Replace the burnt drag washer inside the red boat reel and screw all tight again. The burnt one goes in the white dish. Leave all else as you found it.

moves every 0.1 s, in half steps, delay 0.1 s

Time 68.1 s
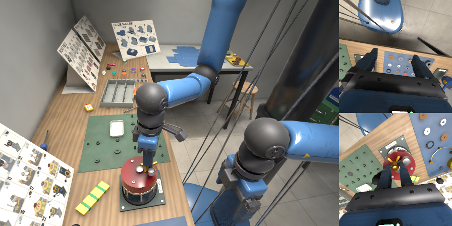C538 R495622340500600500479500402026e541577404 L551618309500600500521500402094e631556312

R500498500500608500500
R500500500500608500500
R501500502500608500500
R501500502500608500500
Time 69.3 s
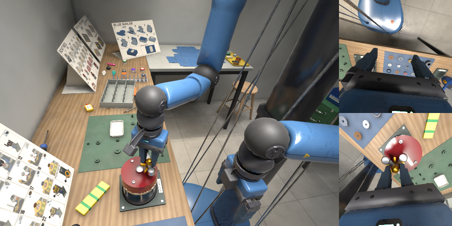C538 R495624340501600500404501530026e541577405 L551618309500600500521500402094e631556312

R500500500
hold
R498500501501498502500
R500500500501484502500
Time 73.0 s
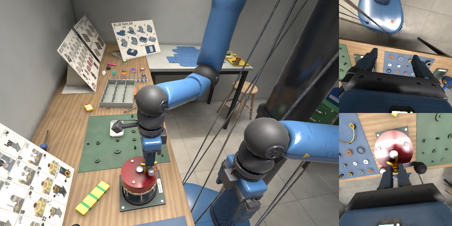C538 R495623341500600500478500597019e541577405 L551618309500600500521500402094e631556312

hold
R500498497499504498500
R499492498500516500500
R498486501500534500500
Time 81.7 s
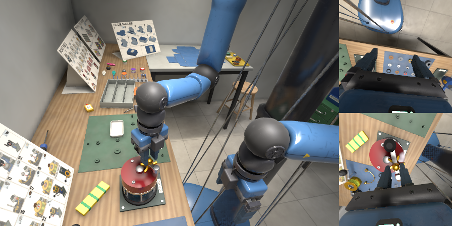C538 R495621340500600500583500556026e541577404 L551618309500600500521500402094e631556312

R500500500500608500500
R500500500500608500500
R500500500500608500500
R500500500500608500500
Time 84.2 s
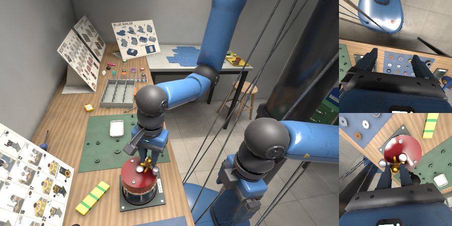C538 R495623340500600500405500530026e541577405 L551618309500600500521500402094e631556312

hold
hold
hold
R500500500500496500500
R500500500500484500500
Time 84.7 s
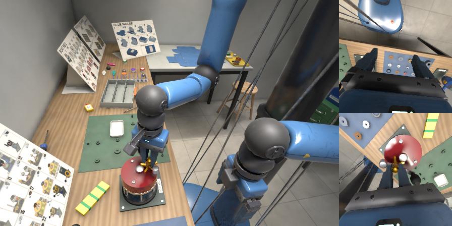C538 R495623340500600500405500530019e541577405 L551618309500600500521500402094e631556312

R500500500500466500500
R500500500500434500500
R498500501500406500500
R498500501500394500500
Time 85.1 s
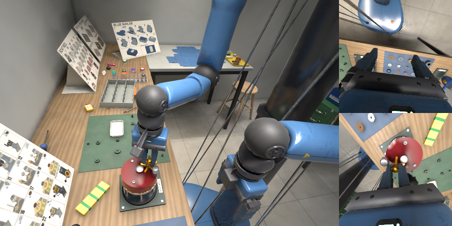C538 R495623340500600500400500492019e541577405 L551618309500600500521500402094e631556312

R498500501500392500500
R497500500500392500500
R497500500500392500500
R497500500500392500500
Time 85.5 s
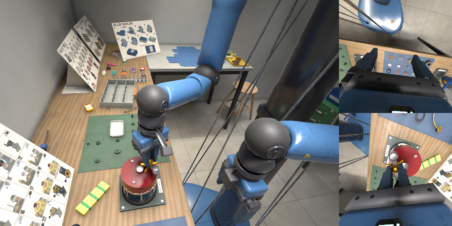C538 R496623340500600500430500428019e541577405 L551618309500600500521500402094e631556312

R497500500500392500500
R497500500500392500500
R496500498500392500500
R496500498500392500500
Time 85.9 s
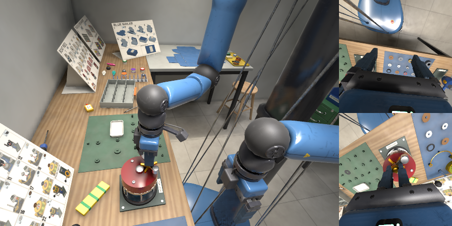C538 R496623341500600500505500400019e541577405 L551618309500600500521500402094e631556312

R496500498500392500500
R496500498500392500500
R498500497500392500500
R498500497500392500500
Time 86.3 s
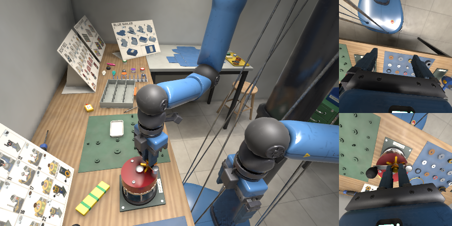C538 R496623341500600500583500444019e541577405 L551618309500600500521500402094e631556312

R498500497500390500500
R498500497500392500500
R498500497500392500500
R499500496498392501500
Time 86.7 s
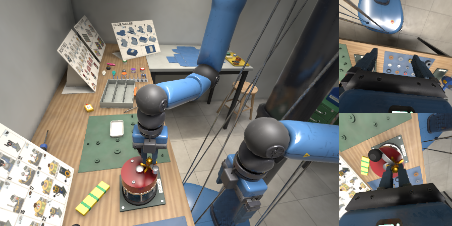C538 R495623341500600501599499513019e541577405 L551618309500600500521500402094e631556312

R499500496498392501500
R499500496499392498500
R500500497499390498500
R500500497500392500500
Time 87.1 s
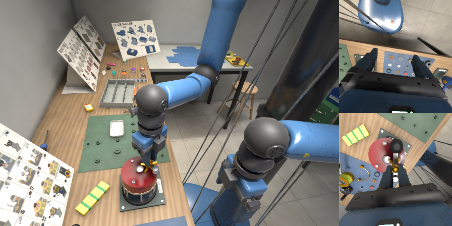C538 R495623341500600500549500587019e541577405 L551618309500600500521500402094e631556312

R500500497500396500500
R500500497499422498500
R500500497499452498500
R500500497500476500500
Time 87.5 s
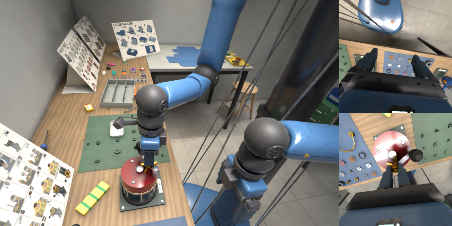C538 R495623341500600500488500599019e541577405 L551618309500600500521500402094e631556312

hold
hold
R502500499500502500514
R502500499500502500507
hold
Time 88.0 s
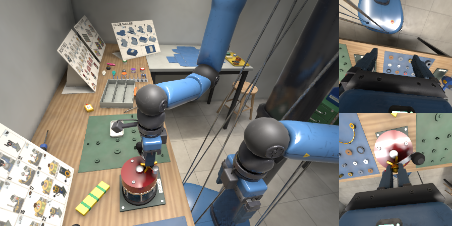C538 R495623341500600501478499597019e541577405 L551618309500600500521500402094e631556312

hold
hold
R500498497
R500498497497502500500
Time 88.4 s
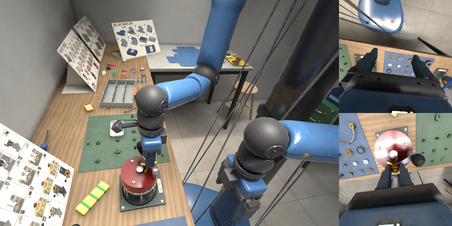C538 R495623341500600501478499598026e541577404 L551618309500600500521500402094e631556312

R502490499497516500500
R502484499500534500500
R502488496500566500500
R502492496499596498500
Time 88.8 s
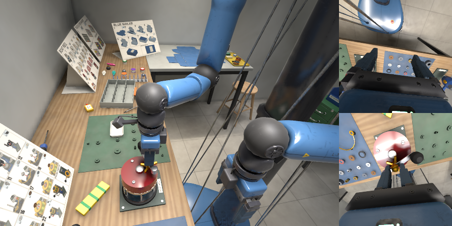C538 R495621340500600500506500600026e541577404 L551618309500600500521500402094e631556312

R500498500499606498500
R498500501500608500500
R501500502500608500500
R501500502500608500500
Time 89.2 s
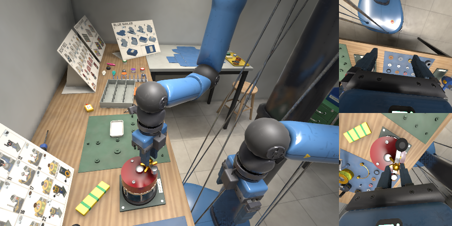C538 R495621340500600500570500571026e541577404 L551618309500600500521500402094e631556312

R500500500500608500500
R500500500500608500500
R500500500500608500500
R500500500500608500500
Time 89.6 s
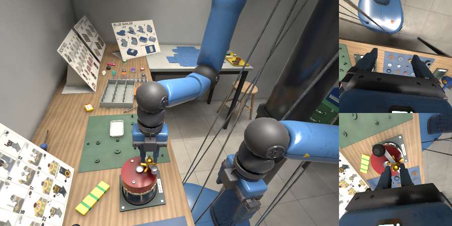C538 R495621340500600500600500497026e541577405 L551618309500600500521500402094e631556312

R500500500500608500500
R500500500500608500500
R500500500500608500500
R500498500500608500500
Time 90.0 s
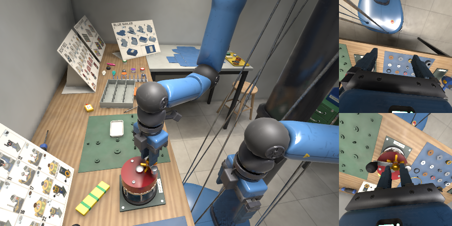C538 R495621340500600500558500418026e541577404 L551618309500600500521500402094e631556312

R500498500500608500500
R500500500500608500500
R500500500500608500500
R500500500500608500500
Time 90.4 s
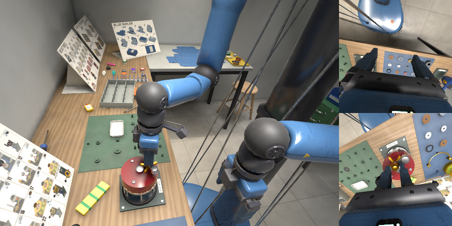C538 R495621340500600500489500401026e541577404 L551618309500600500521500402094e631556312

R500500500500608500500
R500500500500608500500
R500498500498608501500
R500498500498608501500
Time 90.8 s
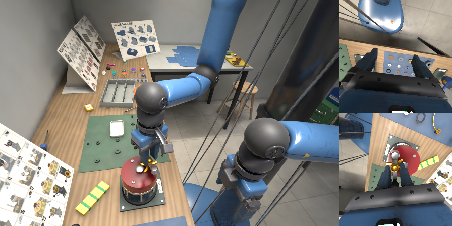C538 R495621340500600500420501441026e541577404 L551618309500600500521500402094e631556312

R501500502500608500500
R500502500500604500500
R500508500500578500500
R500512500500548500500
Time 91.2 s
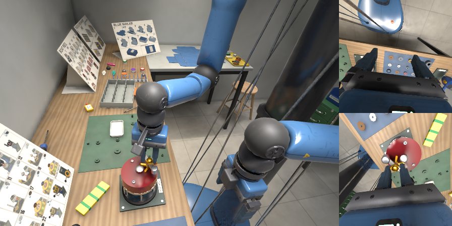C538 R495621340500600500401500514026e541577404 L551618309500600500521500402094e631556312

R500510500500524500500
hold
hold
R500500500500500500474
hold
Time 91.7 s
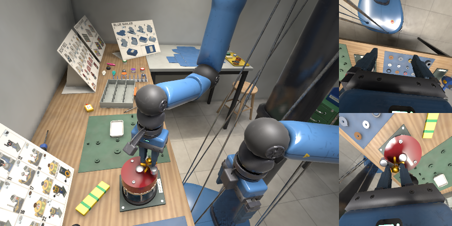C538 R495623340500600500405500530026e541577405 L551618309500600500521500402094e631556312

hold
hold
R500498500500496500500
R500498500500484500500
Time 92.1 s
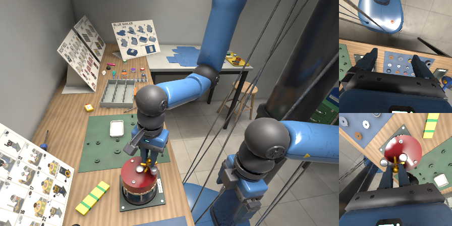C538 R495623340500600500404500529019e541577405 L551618309500600500521500402094e631556312

R500498500500466500500
R498498501500436500500
R498498501500410500500
R498498501500398500500
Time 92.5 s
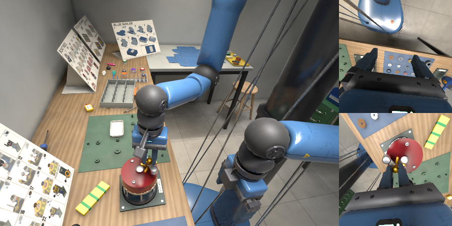C538 R495623340500600500400501493019e541577405 L551618309500600500521500402094e631556312

R498498501500396500500
R497498500500396500500
R497498500500396500500
R497498500500396500500
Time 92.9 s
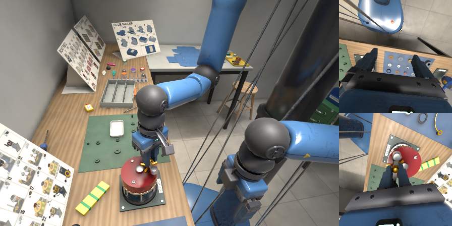C538 R496623340500600500443500418019e541577405 L551618309500600500521500402094e631556312

R497498500500396500500
R497498500500394500500
R496498498500396500500
R496498498500396500500
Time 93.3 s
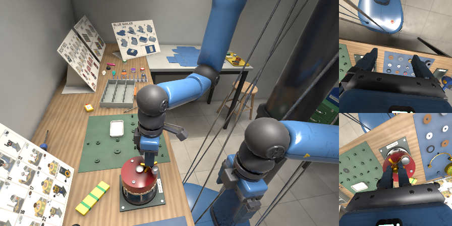C538 R496623341500600500519500402019e541577405 L551618309500600500521500402094e631556312

R496498498500396500500
R496498498500396500500
R498498497500396500500
R498498497500396500500
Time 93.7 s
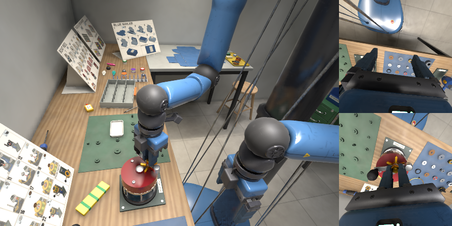C538 R496623341500600501577500436019e541577405 L551618309500600500521500402094e631556312

R498498497499396498500
R498498497499396498500
R498498497498396501500
R499498496498396501500
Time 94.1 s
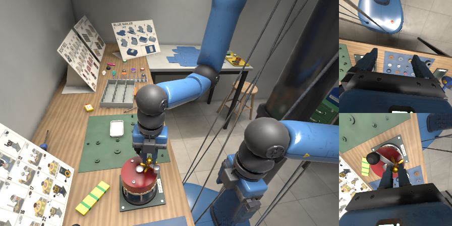C538 R495623341500600501599500511019e541577405 L551618309500600500521500402094e631556312

R499498496499396498500
R499498496499394498500
R499498496500394500500
R500498497500396500500
